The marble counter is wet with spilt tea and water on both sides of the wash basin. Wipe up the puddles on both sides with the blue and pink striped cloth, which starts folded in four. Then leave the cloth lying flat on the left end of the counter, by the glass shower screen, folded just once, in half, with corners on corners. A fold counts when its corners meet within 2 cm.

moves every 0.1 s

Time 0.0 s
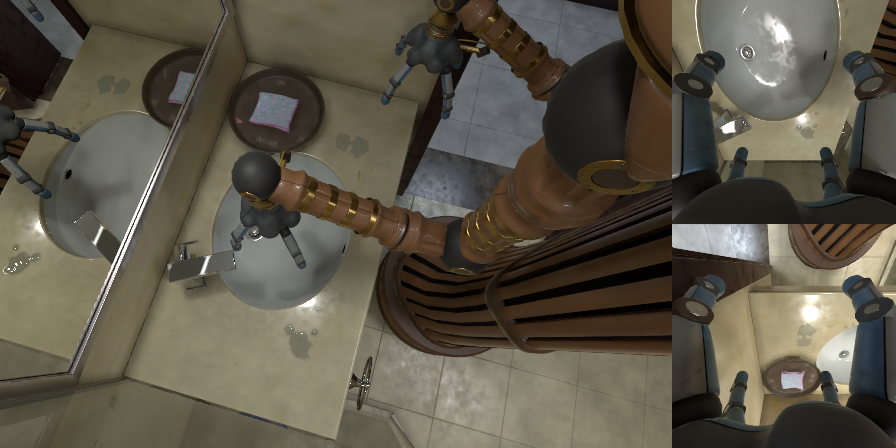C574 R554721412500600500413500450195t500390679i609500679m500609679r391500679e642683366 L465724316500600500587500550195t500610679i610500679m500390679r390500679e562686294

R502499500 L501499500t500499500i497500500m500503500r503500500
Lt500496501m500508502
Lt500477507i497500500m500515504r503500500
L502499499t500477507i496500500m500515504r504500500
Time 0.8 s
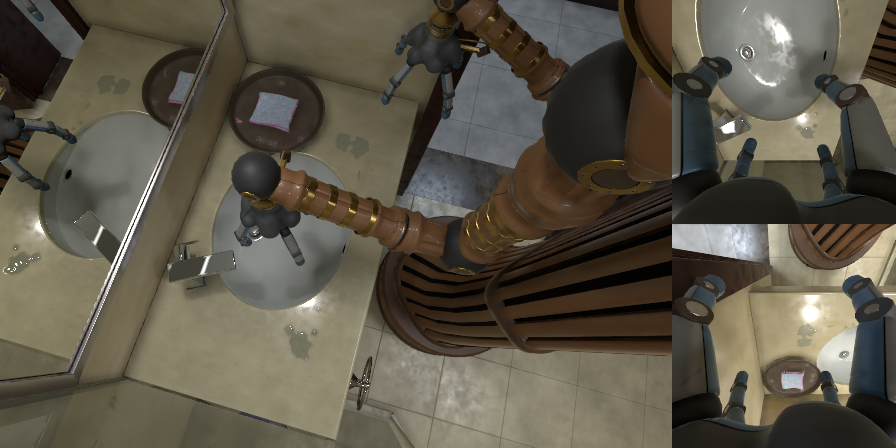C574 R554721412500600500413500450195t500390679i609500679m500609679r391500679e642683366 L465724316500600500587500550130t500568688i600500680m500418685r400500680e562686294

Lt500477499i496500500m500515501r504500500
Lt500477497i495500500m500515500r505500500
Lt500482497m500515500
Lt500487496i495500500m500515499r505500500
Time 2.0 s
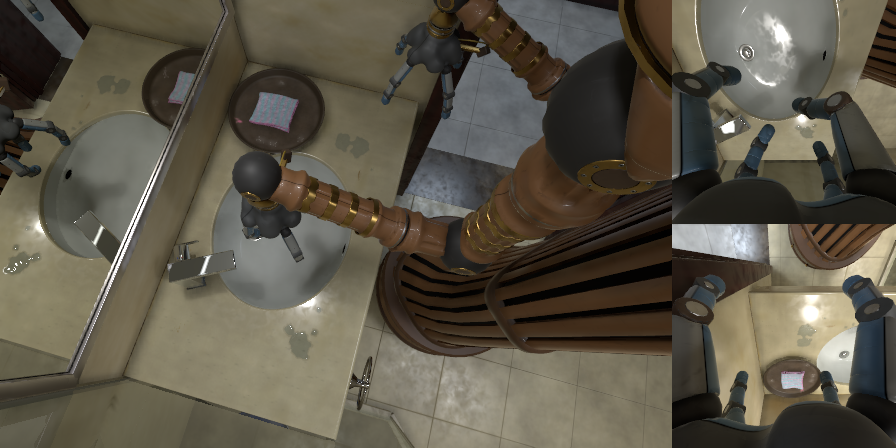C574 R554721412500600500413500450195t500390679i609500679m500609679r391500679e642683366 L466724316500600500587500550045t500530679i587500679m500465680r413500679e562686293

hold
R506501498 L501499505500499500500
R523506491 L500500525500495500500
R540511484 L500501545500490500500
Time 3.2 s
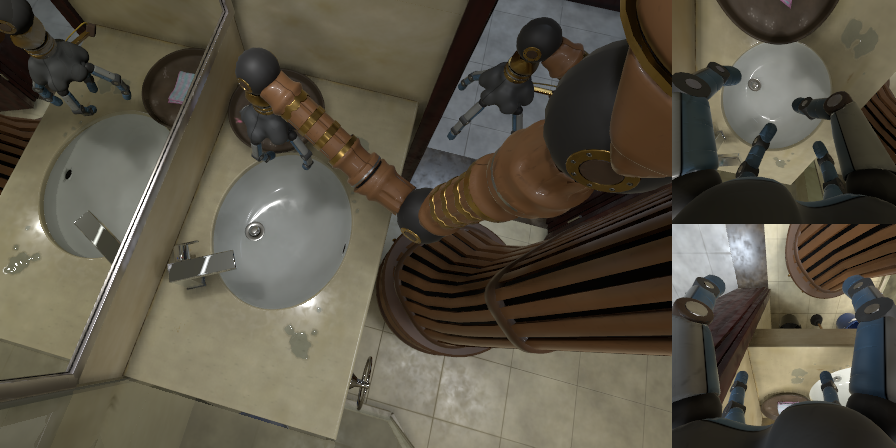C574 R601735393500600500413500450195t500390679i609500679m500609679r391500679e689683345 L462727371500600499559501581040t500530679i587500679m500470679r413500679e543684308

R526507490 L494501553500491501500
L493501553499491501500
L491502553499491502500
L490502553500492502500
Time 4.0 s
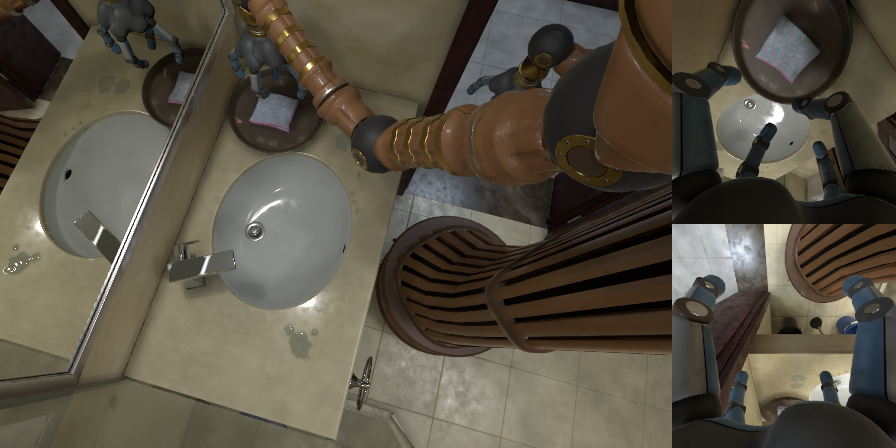C574 R606736392500600500413500450195t500390679i609500679m500609679r391500679e696681341 L454729418498600492535508593040t500530679i587500679m500470679r413500679e520669338

L490501550500492502500
L491501547500493502500
L495500529500496501500
hold
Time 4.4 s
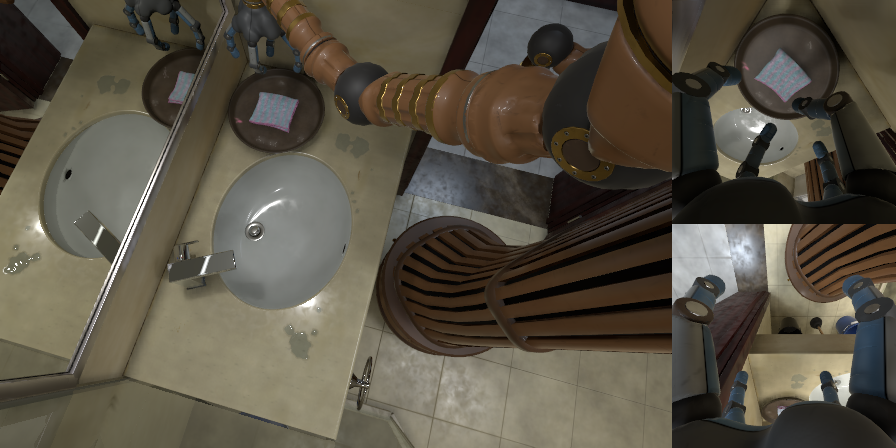C574 R605736392500600500413500450195t500390679i609500679m500609679r391500679e696681341 L451730435498599489526511596040t500530679i587500679m500470679r413500679e512655356

L501499498502500501500
hold
hold
hold
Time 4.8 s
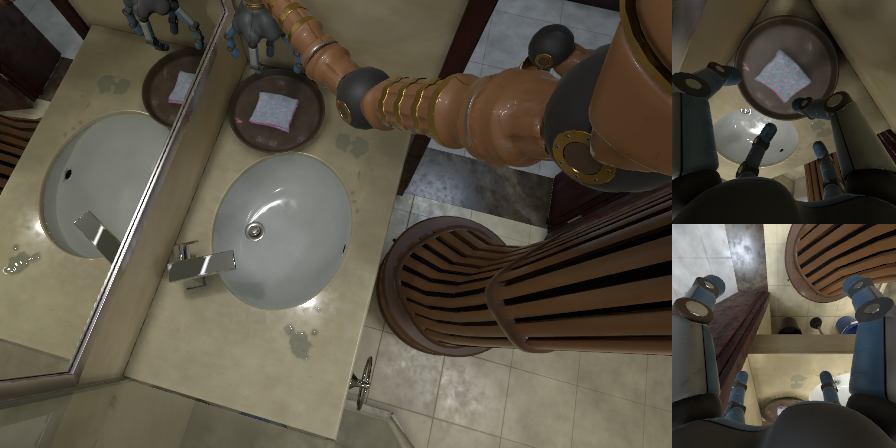C574 R606736391500600500413500450195t500390679i609500679m500609679r391500679e696681341 L451730434497600491526510596040t500530679i587500679m500470679r413500679e513656355

R500500500 L500500500
L499499500
hold
hold
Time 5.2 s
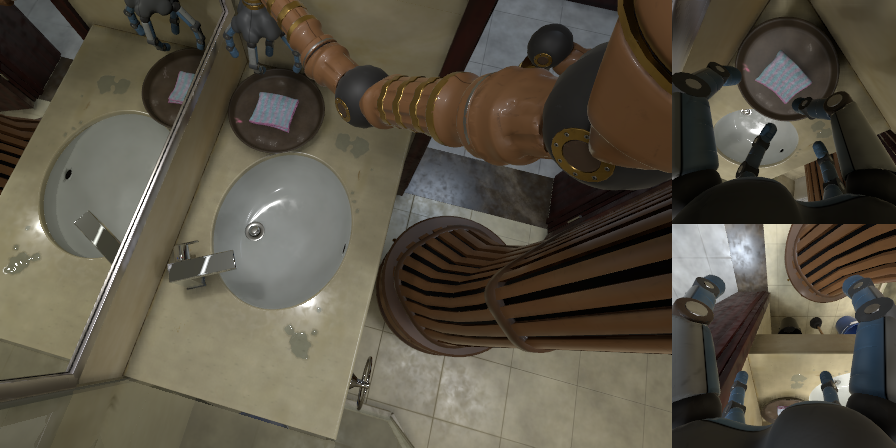C574 R605736392500600500413500450195t500390679i609500679m500609679r391500679e696681341 L450730434497600491526510596040t500530679i587500679m500470679r413500679e512656355

hold
R501501499 L501500499
R501506499e499506503 L501505499e498503502
R501512500e499514503 L501512499e498511501
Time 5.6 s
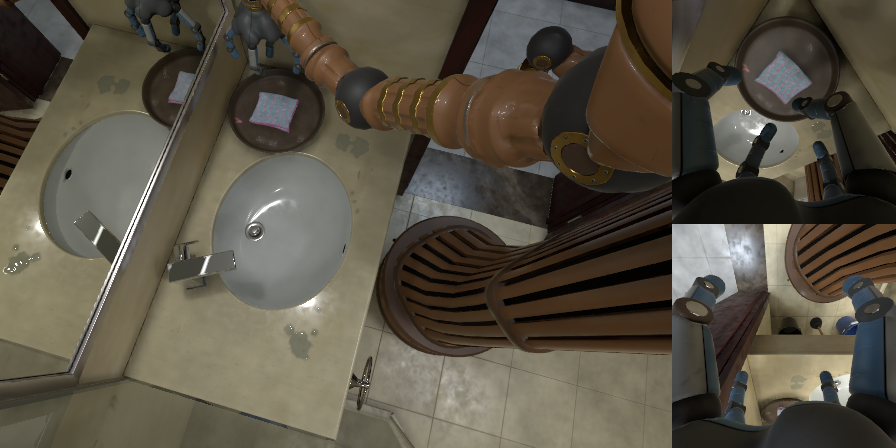C574 R605738391500600500413500450195t500390679i609500679m500609679r391500679e696682342 L450732434497600491526510596040t500530679i587500679m500470679r413500679e512657355

R501518500e499520502 L501519499e498517502
R501523500e499521501 L501523500e499518502
R501525499e499521500 L502524499e499518503
R501522499e499520500 L502521499e499518502
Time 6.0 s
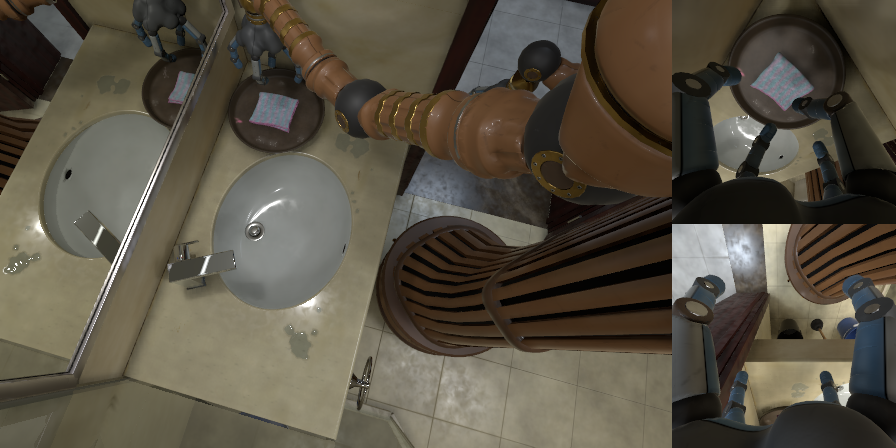C574 R605748392500600500413500450195t500390679i609500679m500609679r391500679e696690342 L451742434497600491526510596040t500530679i587500679m500470679r413500679e512665355

R501519499e498520501 L501518499e499518502
R501519499e498521501 L501518499e499518502
R501520499e498521501 L501520499e499518502
R501520499e498521501 L501520499e499518502
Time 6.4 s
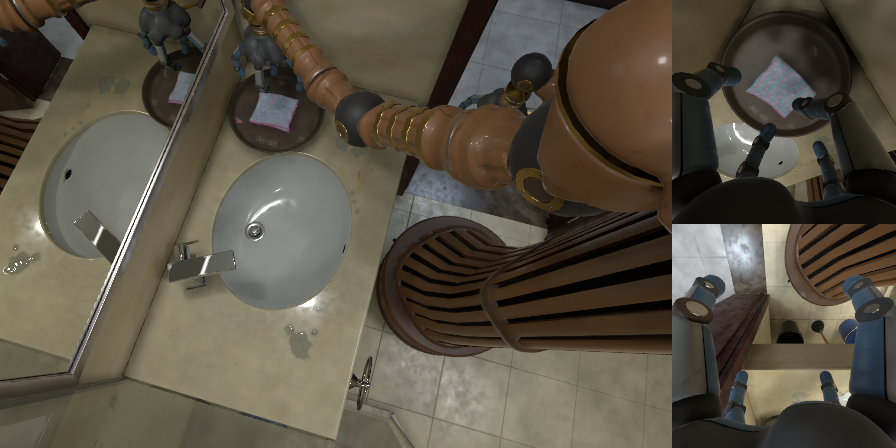C574 R606757391500600500413500450195t500390679i609500679m500609679r391500679e696699342 L451751434497600491526510596040t500530679i587500679m500470679r413500679e512674355

R500520500e498521501 L501519499e499518502
R500519500e498521501 L501518499e499518502
R501519499e498521501 L501518499e498518502
R501518499e498521500 L501517499e498518502
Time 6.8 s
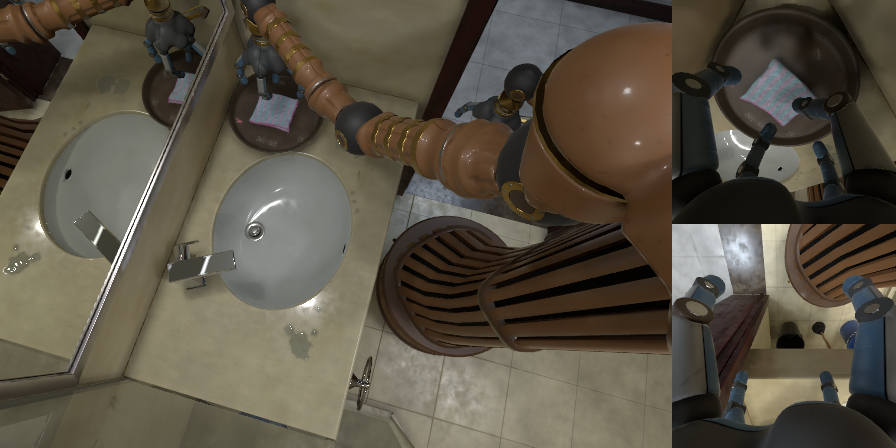C574 R606766391500600500413500450195t500390679i609500679m500609679r391500679e696708342 L451760434497600491526510596040t500530679i587500679m500470679r413500679e512683355

R501513499e497521501 L501513499e499518502
R501506500e497514501 L501506499e499511502
hold
hold
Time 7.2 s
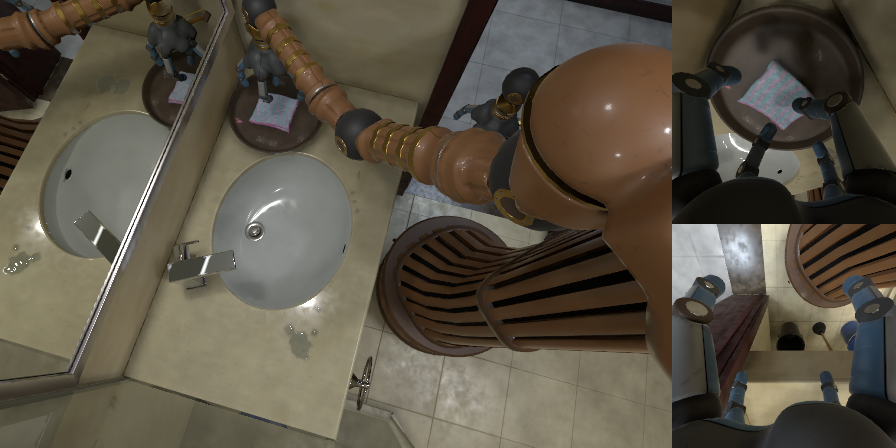C574 R606768392500600500413500450195t500390679i609500679m500609679r391500679e696714342 L451763434497600491526510596040t500530679i587500679m500470679r413500679e512689354

R501501499
hold
hold
L502508503
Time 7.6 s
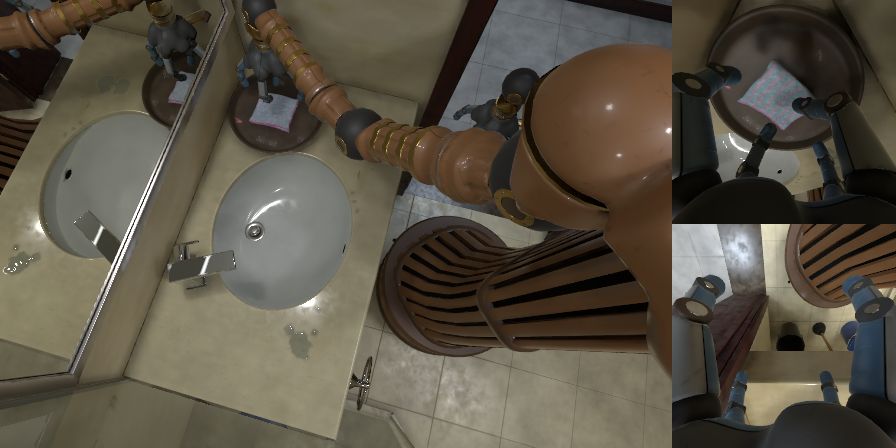C574 R606769391500600500413500450195t500390679i609500679m500609679r391500679e696714342 L451763434497600491526510596040t500530679i587500679m500470679r413500679e512689355

L503521508
L505529511
L505529511501499500500
L504524508
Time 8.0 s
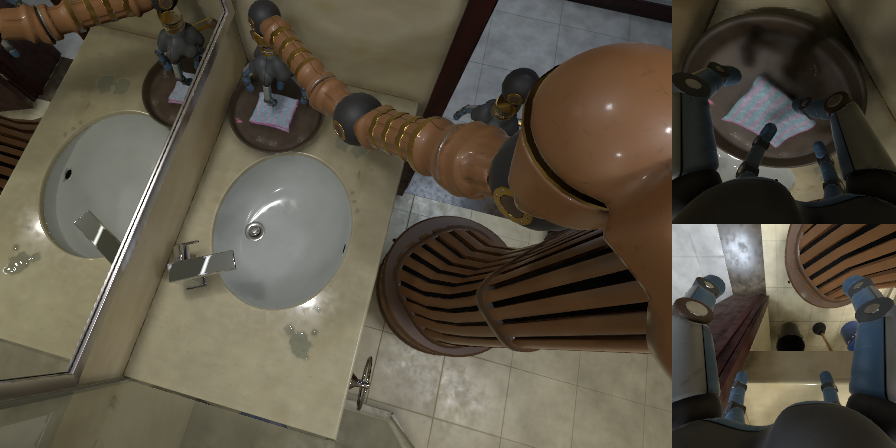C574 R606769392500600500413500450195t500390679i609500679m500609679r391500679e696714342 L452776439498599490525510596040t500530679i587500679m500470679r413500679e511684360

L502516503
L501512500
L501511499
L501507499
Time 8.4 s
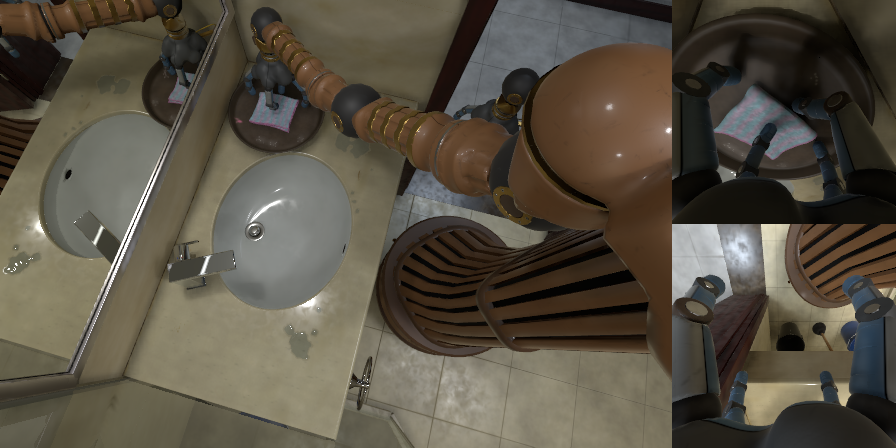C574 R606769391500600500413500450195t500390679i609500679m500609679r391500679e696714342 L452781440498600491525509596039t500529678i587500679m500470679r413500679e510680363

hold
Lt500502501
L501501498t500503502
Lt500504502m500502500
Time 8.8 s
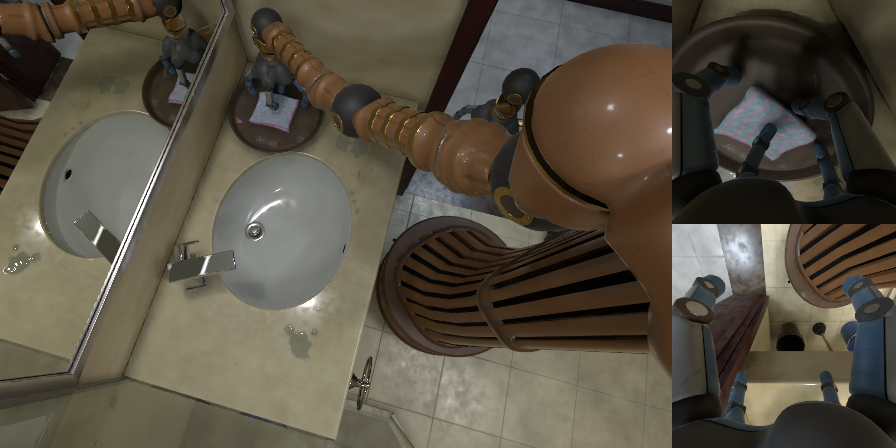C574 R606769391500600500413500450195t500390679i609500679m500609679r391500679e696714342 L452782440498600491525509596038t500528678i587500679m500470679r413500679e510680363

Lt500500501m500506500
Lt500490500
Lm500506500
Lm500506500
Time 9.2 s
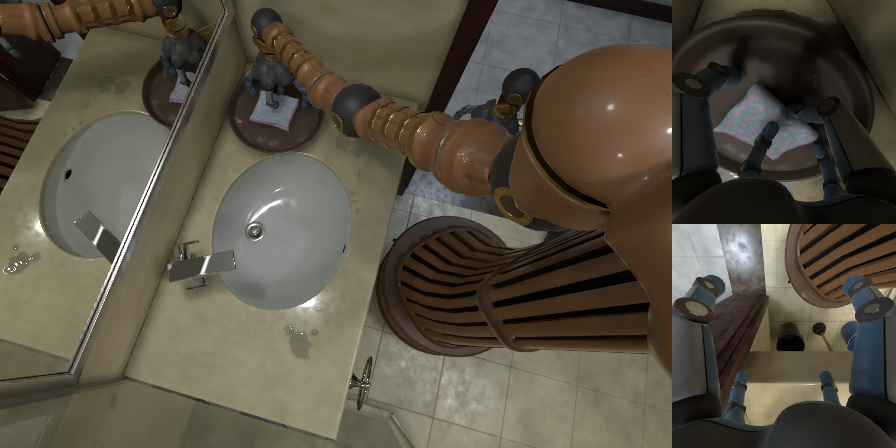C574 R606769392500600500413500450195t500390679i609500679m500609679r391500679e696714342 L452782440498600491525509596024t500520679i587500679m500476679r413500679e510680363

L502501498t500496499m500506500
Lt500496500m500506500
Lm500506500
Lm500506500
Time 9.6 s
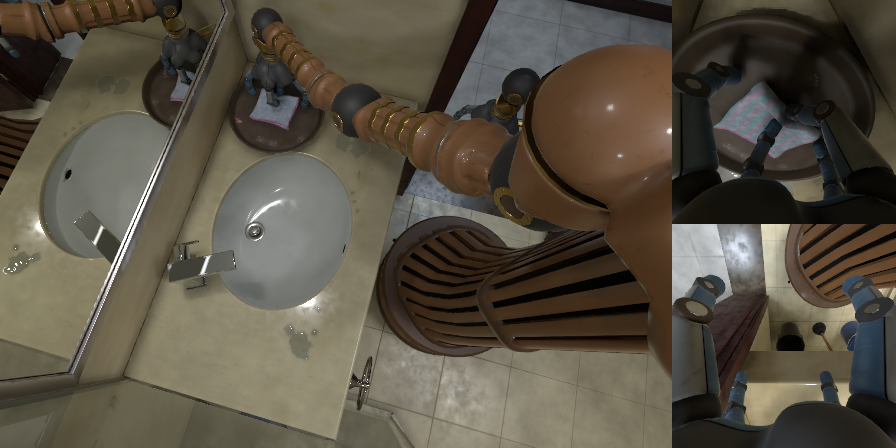C574 R606769391500600500413500450195t500390679i609500679m500609679r391500679e696714342 L452782440497600491525509596012t500516679i587500679m500484678r413500679e510680363

Lm500507499
Lm500508498
Lm500509497
Lt500499499m500509496
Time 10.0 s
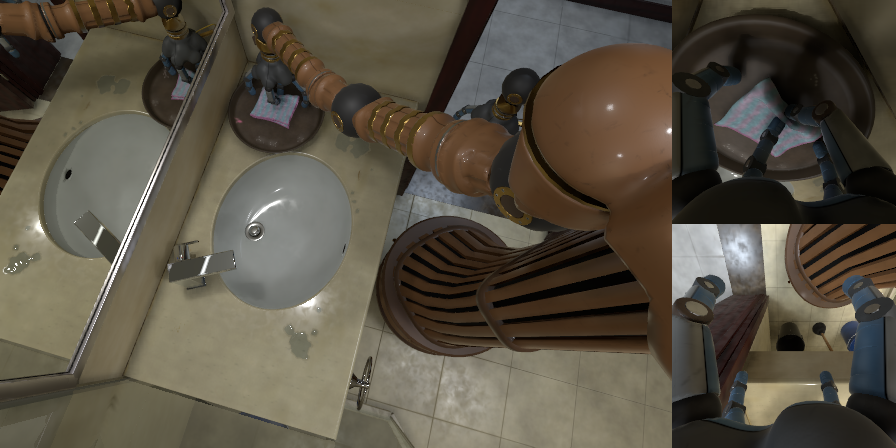C574 R606769391500600500413500450195t500390679i609500679m500609679r391500679e696714342 L452782440497600491525509596006t500516679i587500679m500490677r413500679e510680363

Lt500497499
L501499498t500495499
L500492493502500499500t500493499
L499483487504500499500
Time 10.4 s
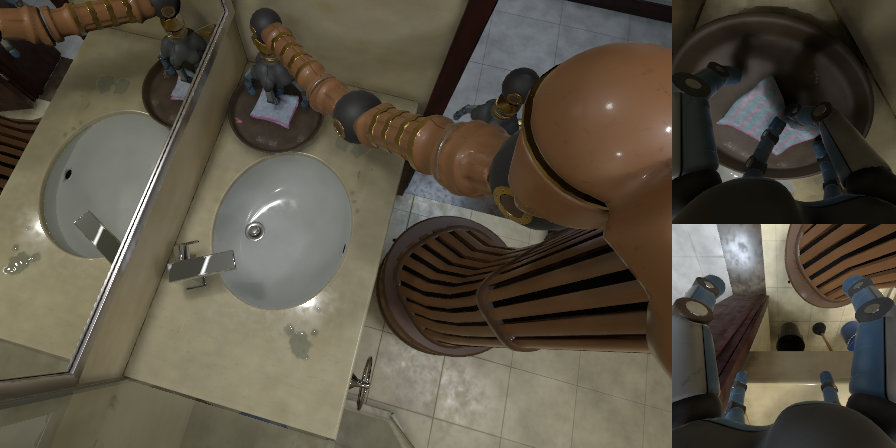C574 R606769392500600500413500450195t500390679i609500679m500609679r391500679e696714342 L452780438498600493526507596004t500515680i587500679m500491677r413500679e511683361

L499478484506500498500
L501478485506500498500
L505483489505506499500
L508487494504513499500
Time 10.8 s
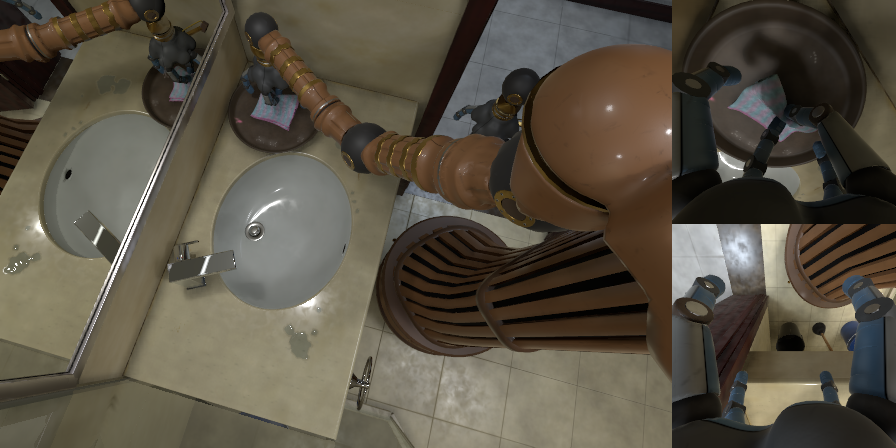C574 R606769391500600500413500450195t500390679i609500679m500609679r391500679e696714342 L453771433500600502532498595004t500514680i587500679m500491677r413500679e515694349

L510490497504516499500
L512492499504517499500
L514496499504517499500
L516498499504517500500
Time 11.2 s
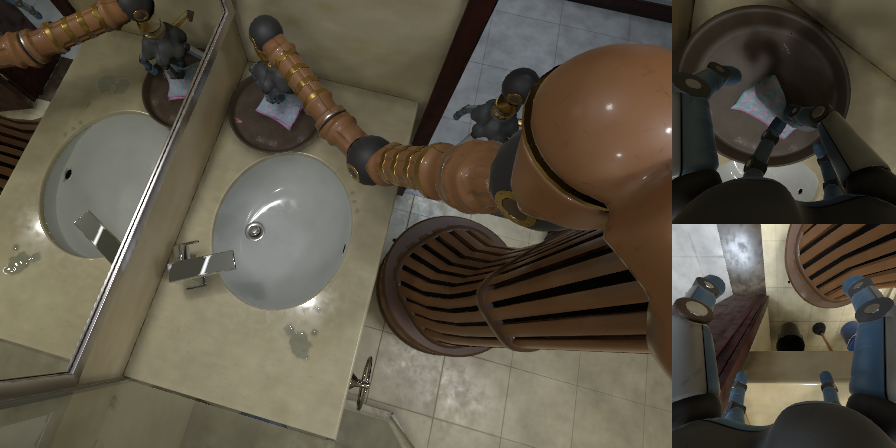C574 R606769392500600500413500450195t500390679i609500679m500609679r391500679e696714342 L458769433502600508555492583004t500514680i587500679m499491677r413500679e519699344

L516499498503517501500
L516499498503517500500
L515499497503517500500
L515500496502517501500
